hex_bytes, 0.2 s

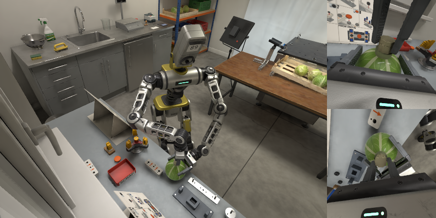R 120 891 586, 1 100 -2, 2 2 100, 31. L 103 940 579, -87 14 -47, -47 0 88, 103. Base. Camera 1041, 3 65 76, 100 -4 0

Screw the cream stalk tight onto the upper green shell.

8008007FD80B7FE948FFF800800800800800800187800800800
